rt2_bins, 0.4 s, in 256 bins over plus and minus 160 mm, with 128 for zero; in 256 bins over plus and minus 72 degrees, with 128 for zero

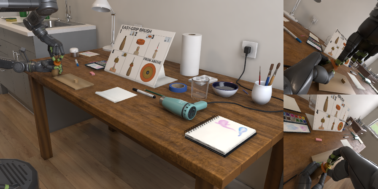R 466 -40 110, -1 -2 -100, 59 -80 1, 15, tips 13 32 123, 23 63 125, 6 61 123, -10 43 56, -22 42 51. L 464 -45 61, 18 -98 -12, -98 -16 -12, 0, tips 16 -43 121, 21 -60 124, 4 -55 122, -12 -62 120, -28 -64 109. Base. Camera -193 -1395 476, 64 67 -37, 72 -69 0

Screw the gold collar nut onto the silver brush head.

0 127 141 131 128 128 127 255 128 127 129 128 127 129 128 127 129 128 128 128 128 128 128 127 132 129 128 128 128 244 128 130 128 128 125 128 128 125 128 128 126 128 128 127 128 128 128 128
